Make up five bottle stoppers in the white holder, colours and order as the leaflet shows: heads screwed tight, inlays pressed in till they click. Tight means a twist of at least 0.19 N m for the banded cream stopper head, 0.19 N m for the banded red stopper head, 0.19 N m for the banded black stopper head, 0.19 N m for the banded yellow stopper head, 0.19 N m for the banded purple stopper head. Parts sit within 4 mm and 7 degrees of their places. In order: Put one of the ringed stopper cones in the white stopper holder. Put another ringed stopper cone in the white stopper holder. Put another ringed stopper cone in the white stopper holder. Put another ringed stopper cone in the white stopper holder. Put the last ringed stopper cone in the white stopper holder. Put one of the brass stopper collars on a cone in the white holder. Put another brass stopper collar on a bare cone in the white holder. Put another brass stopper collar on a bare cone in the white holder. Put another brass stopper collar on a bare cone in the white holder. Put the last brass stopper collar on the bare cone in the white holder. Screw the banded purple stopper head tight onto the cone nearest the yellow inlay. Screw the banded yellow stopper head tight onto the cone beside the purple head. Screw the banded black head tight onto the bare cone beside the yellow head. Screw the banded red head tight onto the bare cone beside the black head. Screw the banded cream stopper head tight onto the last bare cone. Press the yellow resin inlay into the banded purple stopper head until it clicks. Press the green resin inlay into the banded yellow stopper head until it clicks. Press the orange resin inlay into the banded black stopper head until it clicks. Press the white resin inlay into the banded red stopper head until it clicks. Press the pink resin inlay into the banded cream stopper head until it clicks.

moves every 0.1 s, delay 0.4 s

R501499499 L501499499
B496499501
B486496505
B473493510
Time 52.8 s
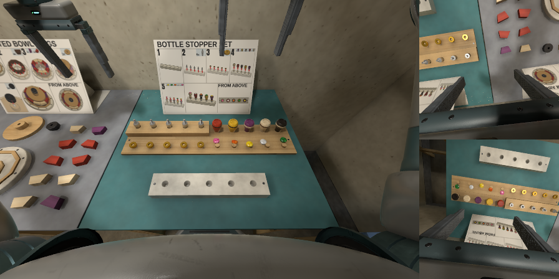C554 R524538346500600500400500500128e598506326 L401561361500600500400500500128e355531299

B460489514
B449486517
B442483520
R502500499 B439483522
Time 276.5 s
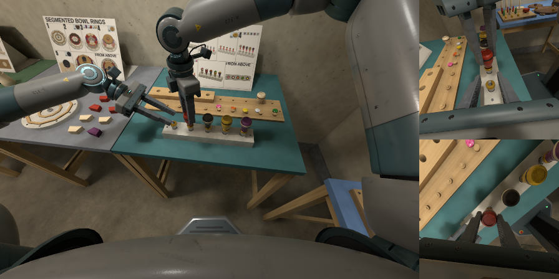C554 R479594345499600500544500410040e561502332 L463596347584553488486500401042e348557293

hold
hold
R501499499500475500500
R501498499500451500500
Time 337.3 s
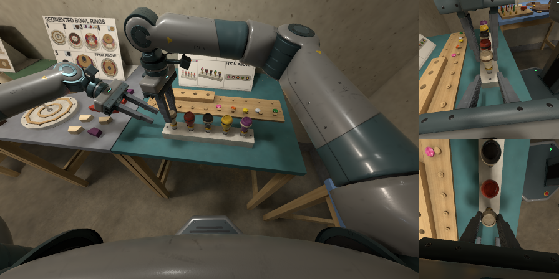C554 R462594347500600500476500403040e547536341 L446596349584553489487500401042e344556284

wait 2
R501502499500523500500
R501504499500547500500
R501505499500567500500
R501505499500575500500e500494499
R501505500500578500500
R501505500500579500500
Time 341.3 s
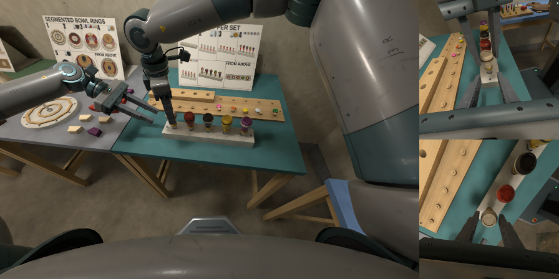C554 R462594347500600500527500404050e544504332 L446596349584553489487500401042e344556285

R501498499500476500500
R501498499500452500500
R501499499500432500500
R501499499500424500500
R501499499500421500500
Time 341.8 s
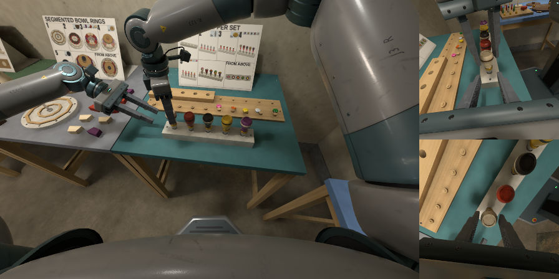C554 R462594347500600500531500405050e544505332 L446596349584553489487500401042e344556285

R501499499500420500500
R501499499500419500500
R501499499500419500500
R501499499500419501500
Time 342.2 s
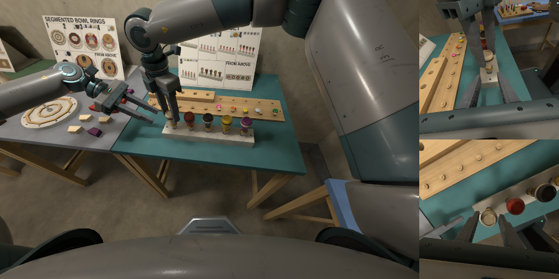C554 R462594347500600500582500442050e545510334 L446596349584553489487500401042e344556284

R501499499500419501500
R501500499500419500500
R501500499500419500500e499516504
R501500499500419500500
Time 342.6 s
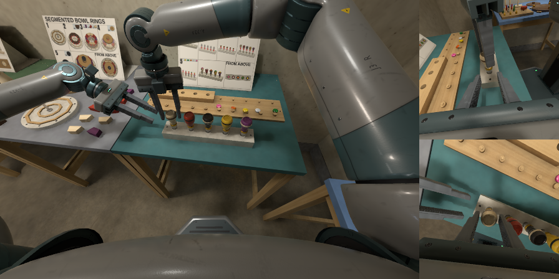C554 R462594347500600500594500534050e547518338 L446596349584553489487500401042e344556284

R501499499500419500500
R501499499500419500500
R501499499500419500500
R501499499500419500500
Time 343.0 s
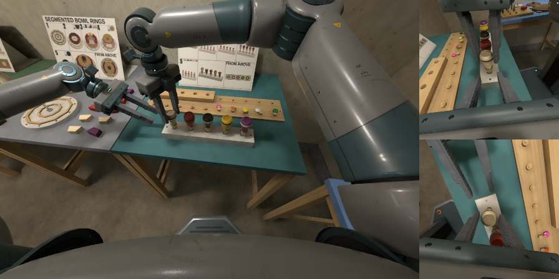C554 R462594347500600500536500593050e547523339 L446596349584553489487500401042e344556284

R501499499500420500500 L502500499
R501499499500420500500 L507503499
R501499499500419500500 L515507498
R501500499500419500500 L523512496
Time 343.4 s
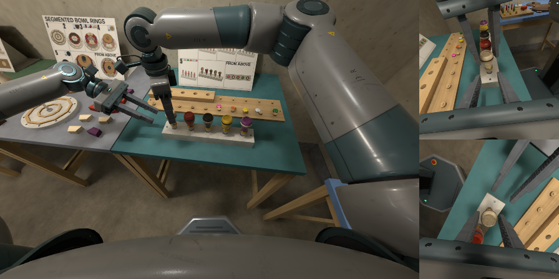C554 R462594347500600500463500593050e547527340 L446596349584553489487500401042e344556284

R501499499500419500500 L529515496
R501499499500419500500 L531518495
R501499499500419500500 L532519495
R500499499500419500500 L530518495
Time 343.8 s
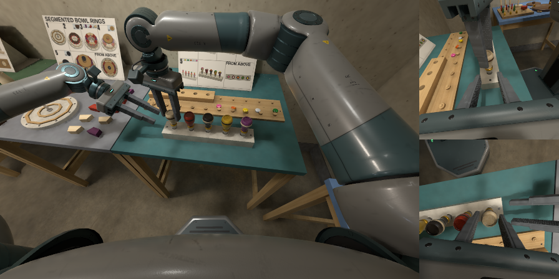C554 R462594347500600500403500523050e547532341 L449597349584553489487500401042e345556286

R501499499500422500500 L526515496
R501499499500439500500 L518510497
R501499499500460500460 L510506498500500500460
R501499499501479500460 L505502498500500500460
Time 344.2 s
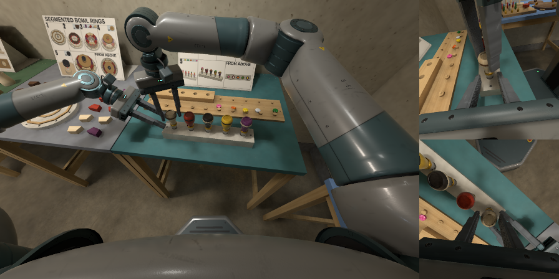C554 R462594347500600500419500442050e547535341 L459603347584553489487500401042e347559290

R501499499501491500460 L502500498500500500460
L501499499500500500490
L501499499500500500490
L501499499500500500490
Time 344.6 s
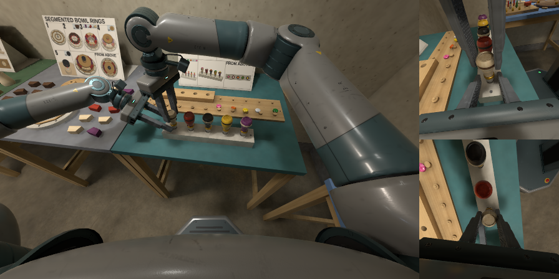C554 R462594347500600500458500409040e547537341 L463606347584553489487500401029e349561292

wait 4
R501501499500523500500e499498500 L501501499
R501503499500546500500 L501503499
R501504499500566500500
R501504499500574500500
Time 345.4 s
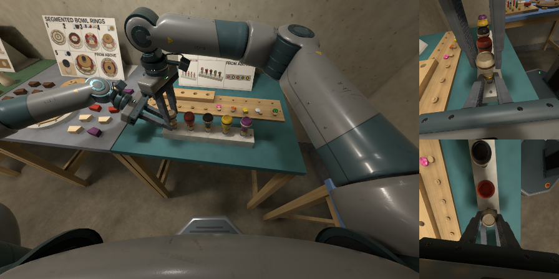C554 R462594347500600500463500407039e547537342 L463606347584553489487500401026e349561292

R501504499500577500500
R501504499500578500500e499492498 L501503499500500501500
R501504499500579500500 Le501500502
R501503499500581500500
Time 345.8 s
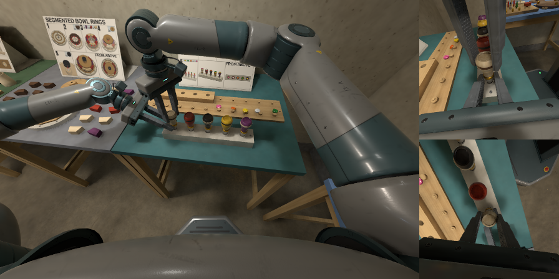C554 R462595347500600500426500433039e547536342 L463607347584552489487500401026e349562292

R501503499500582500500
R501503499499583500500
R501503499500583500500
R501503499500583500500
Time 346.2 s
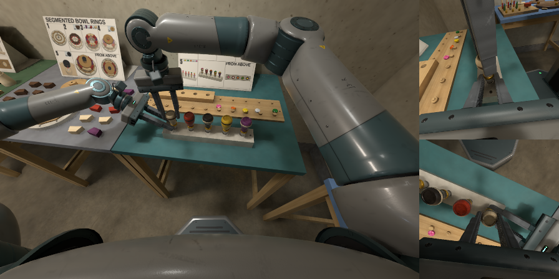C554 R462594347500600501400500498039e547533341 L463606347585552489487500401026e348561293

R501503499500583500500
R501503499500582500500
R501503499500582500500
R501503499500583500500
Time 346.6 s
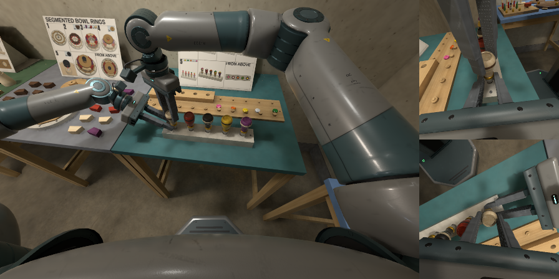C554 R462594347500600500434500575039e547529341 L463606347585552489487500401026e348561292

R501503499500583500500
R501503499500583500500e498483495
R501503499500583500500
R501503499500583500500
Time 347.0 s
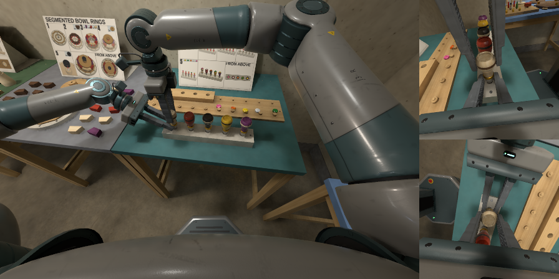C554 R462595347500600500514500599039e547526340 L463606347585552489487500401026e348561293

R501503499500569500500
R501503499500549500500 L501501500500499501490
R501503499500528500500 L501500500500499501490
L501500500500499501490
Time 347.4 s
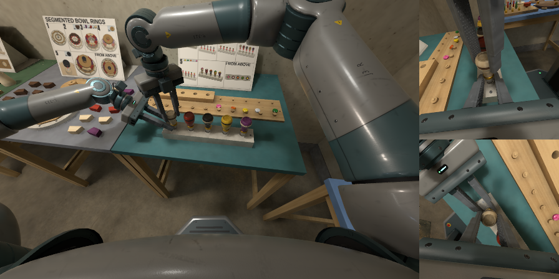C554 R462594347500600500584500554039e547521339 L463606347584552489487500401026e349561293

hold
hold
hold
hold
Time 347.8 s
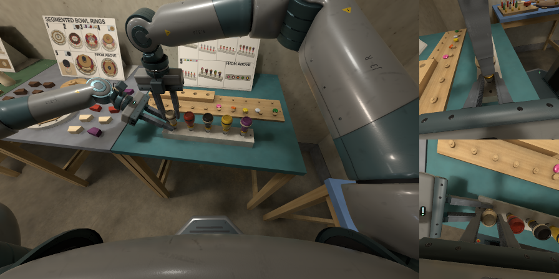C554 R462594347499600500600501497039e547516337 L463607347584553489487500401026e349561293

hold
hold
R501503499500519500500
R501503499500537499500
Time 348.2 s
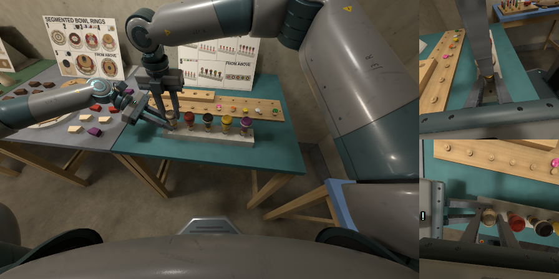C554 R462594347499600500600501492039e546516337 L463607347584553489487500401026e349561293

R501503499500552499500
R501503498500556499500
R501503498500546500500 L501500499
R501502498500533500500 L501500499500500500500
R501501499 L501498500
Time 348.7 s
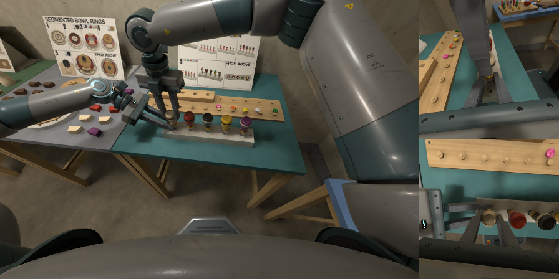C554 R462594347500600500596500472039e546515337 L463607347584553489487500401026e349561293

R501499499500510500515 L501497500500499500516
R501499499500504500514 L501496500
hold
hold
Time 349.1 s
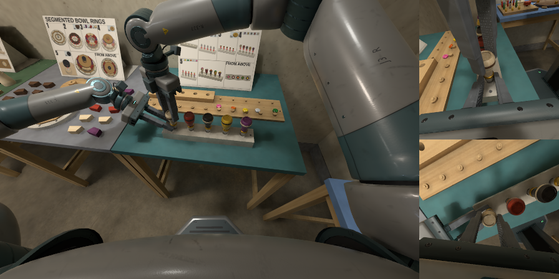C554 R462594347500600500573500432039e545511335 L463607347584553489487500401026e349561293

hold
hold
R501499499
hold
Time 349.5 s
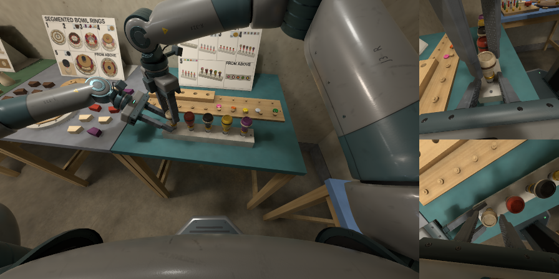C554 R462594347500600500570500428053e545510334 L463606347584553489487500401042e349560292

hold
R501491499 L496496499
R501483499500498500500 L491493500
R504473500500489500500 L482487501
R509467502500475500500 L475483502
R524468507500457500500 L469479503
R539472513500442500500 L467477505501501500500
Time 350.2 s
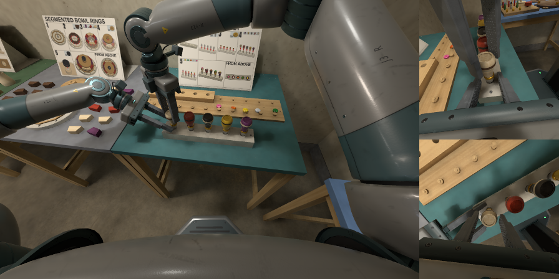C554 R462593347500600500570500428053e545509334 L462606347584553489487500401042e348560292

R552481518500432500500e549519510 L469480508504506503500e498489498
R559489521500429500500e555527511 L473483512507512506500
R562496522500427500500 L474485517513521510500
R563500522500427500500 L472486521518529514500
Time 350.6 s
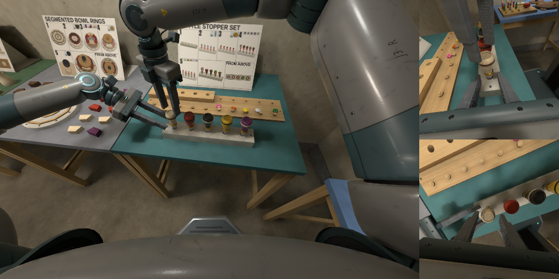C554 R464585348500600500583500444053e548508334 L456602348584553489488500401042e346559289

R563504521500428500500 L468485525522535517500
R561509521500429499500 L466484527523538519500
R560514520500429499485 L465484529524539520500e534473544
R558519519500430499500 L465484530524539520500e534471540
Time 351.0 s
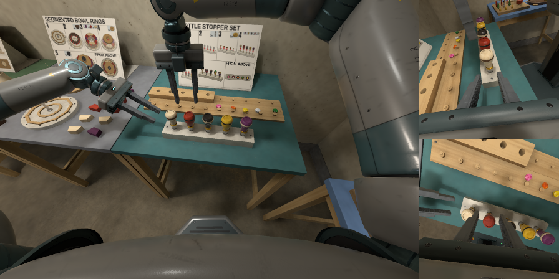C554 R483581355499600500597501522053e569516337 L445596352579559483474507404042e348554292

R556522519500430500500 L464483531524539520500e533470536
R555524518500431500500 L464483531524539520500e530472530
R554524518500432500500 L464482532524539520500e525473522
R553525518500433500500 L466483531524538520500
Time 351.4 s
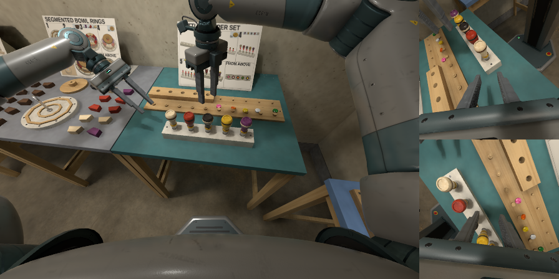C554 R499583360500600500563500577038e581522337 L436592359561575474442520421042e355549302

R553525518500433499500 L469484530524538519500
R552525518500433499500e534522488 L473486528523536519500
R551525517501433500500 L478488523520532516500
R548525516500433500500 L484491517516526514500
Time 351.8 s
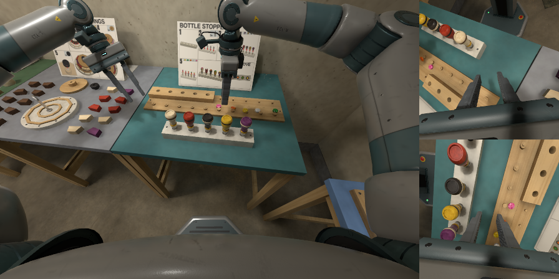C554 R515590367500600500495500600038e594531335 L425588369534591476413521456042e363540310

R539525513500439500500 L489493511511518509500
R525525508500447500500 L494496506507510506500
R513520504501462500500
R505512501501477500500
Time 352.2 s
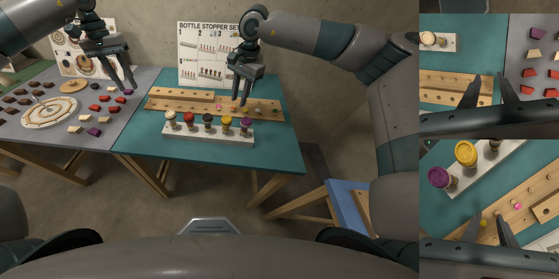C554 R533599373500600500425500567038e608540330 L415583378507599493400507501042e366534313

hold
hold
hold
hold
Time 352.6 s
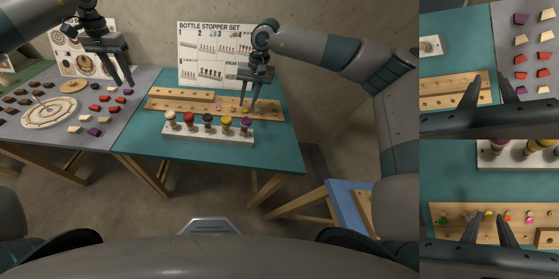C554 R541606376500600500402500519038e612545328 L413582381500600500401500513042e366533312

R500503500
R499507500
R499510500
R499511500
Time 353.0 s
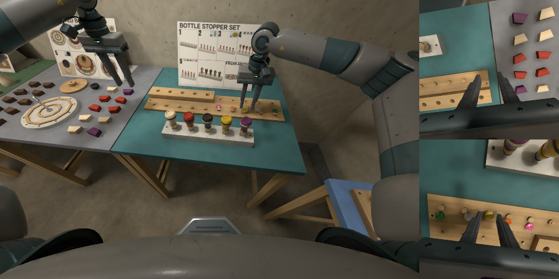C554 R541607376500600500401500513038e612545328 L413582381500600500401500513042e366533312

R500509500
R500506499
R500503499
R500502499
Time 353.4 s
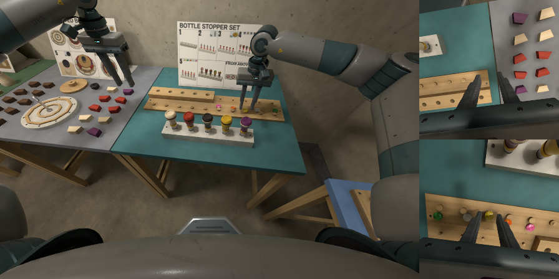C554 R541610376500600500401500513038e612546329 L413582381500600500401500513042e366533312

hold
R501500499500500500462
hold
hold
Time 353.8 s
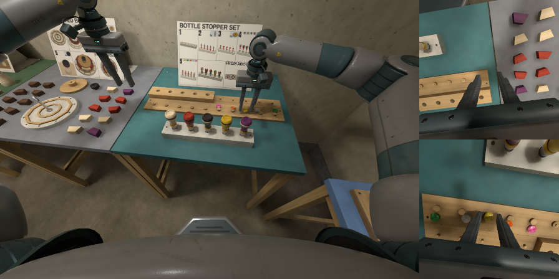C554 R541611376500600500401500513038e612547329 L413582381500600500401500513042e366533312

hold
hold
hold
hold
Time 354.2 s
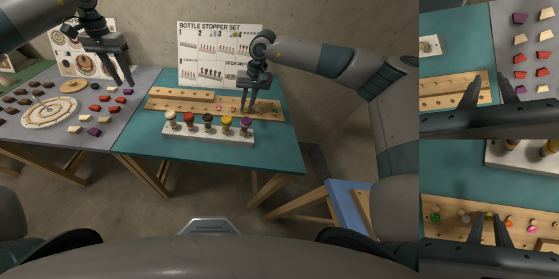C554 R541612376500600500401500513023e612548329 L413582381500600500401500513042e366533312

R500499499
R499499499
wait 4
R501496499
R500492498
R500486495
R498480489
R495472478
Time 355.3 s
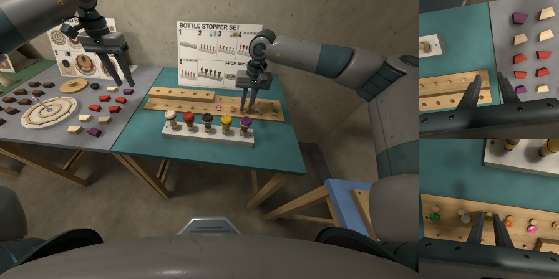C554 R540612376500600500401500513023e611548329 L413582381500600500401500513042e366533312

R492466465e503480497
R490461455
R489458448
R488458444
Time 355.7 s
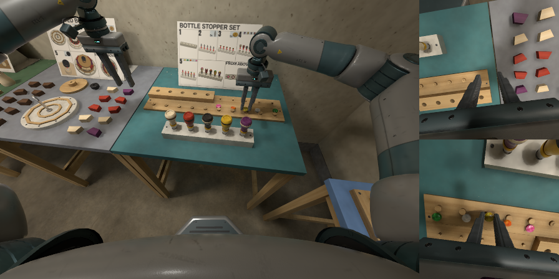C554 R540608375500600500401500513023e612545328 L413582381500600500401500513042e366533312

R487459442
R487464442
R488469443e497477497
R490477452
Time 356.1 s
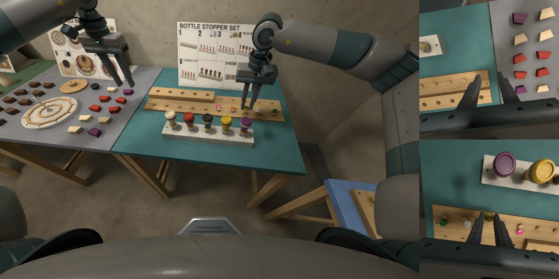C554 R537597362500600501401500513023e614538326 L413582381500600500401500513042e366533312

R492484462
R495491476
R497496487499500500500
hold
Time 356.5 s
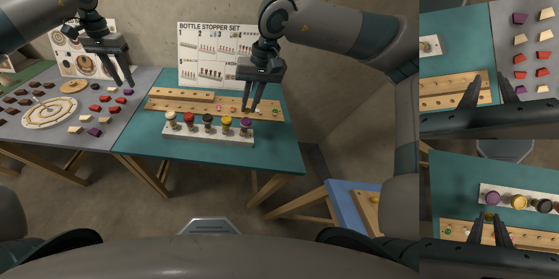C554 R533586345500600501401500513023e614531325 L413582381500600500401500513042e366533312

hold
hold
hold
R501505499
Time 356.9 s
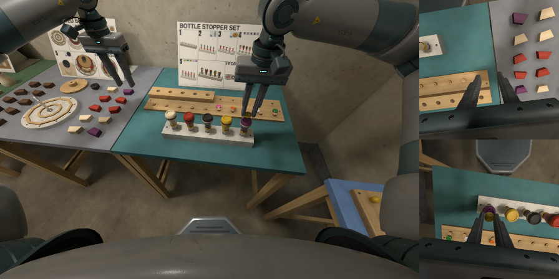C554 R531583338500600500401500513023e614529325 L413582381500600500401500513042e366533312

R502510499
R502513499
R502512499
R501509499
R500508499
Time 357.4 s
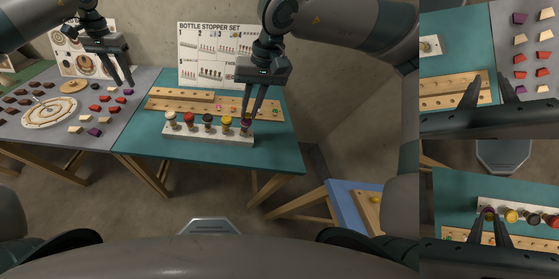C554 R531584338500600500401500513023e614529325 L413582381500600500401500513042e366533312

R500507499
R500506499
R501504499
hold
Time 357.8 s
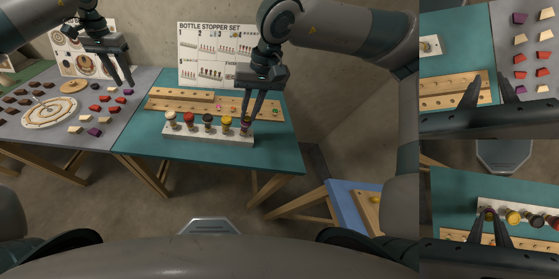C554 R531587338500600500401500513023e614531325 L413582381500600500401500513042e366533312

hold
R501499499
R501495499
R501494499
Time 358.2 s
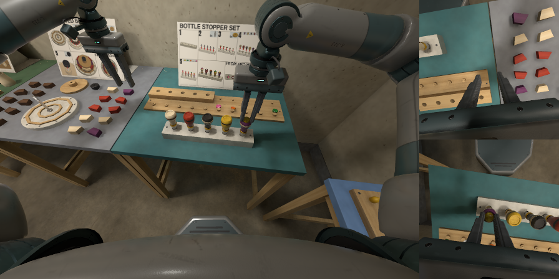C554 R531588338500600500401500513023e614532326 L413582381500600500401500513042e366533312

hold
hold
hold
R500498499
hold
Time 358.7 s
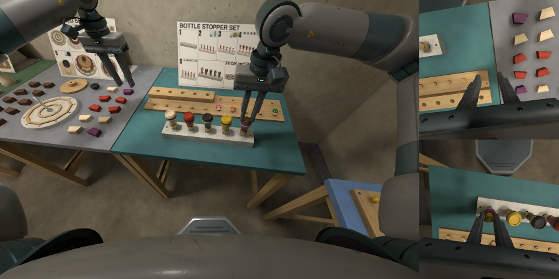C554 R531588338500600500401500513023e614532325 L413582381500600500401500513042e366533312

hold
R500501499
R500503499500500500515
hold
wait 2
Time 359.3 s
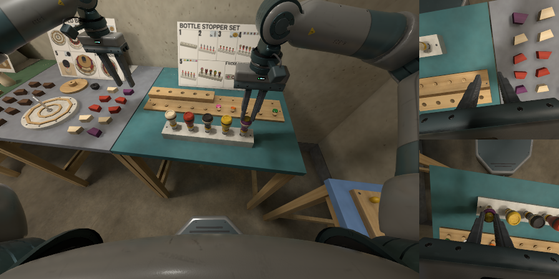C554 R531587338500600500401500513023e614532325 L413582381500600500401500513042e366533312

hold
hold
R501495499
R502491500
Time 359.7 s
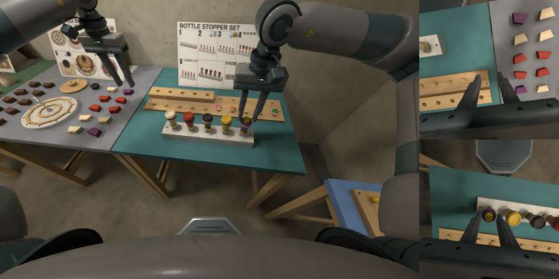C554 R531588338500600500401500513038e614532326 L413582381500600500401500513042e366533312

R507487504
R514486510
R528494522e518501488
R540504533
R550516541
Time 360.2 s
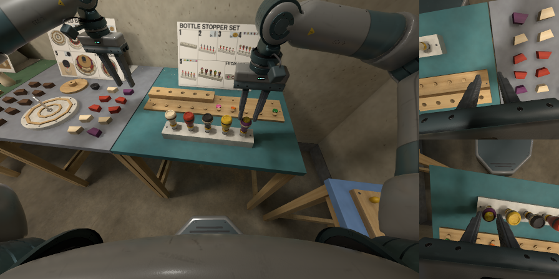C554 R532586338500600500401500513038e614531325 L413582381500600500401500513042e366533312

R554524544
R555529545
R554532545
R554533545
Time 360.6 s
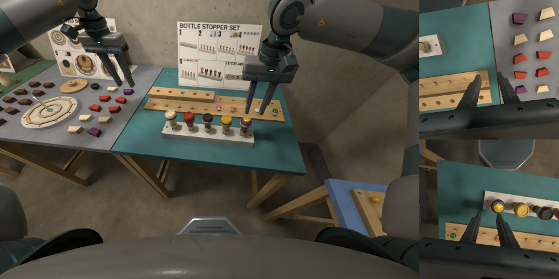C554 R541586347500600499401500513038e621533321 L413582381500600500401500513042e366533312

R554534544
R553533544e513518490
R551532542e509516493
R542527535e505511496
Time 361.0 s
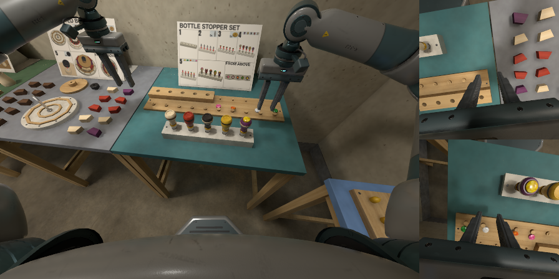C554 R556594359500600499401500513038e627539317 L413582381500600500401500513042e365533312

R533521526
R520512516
hold
hold
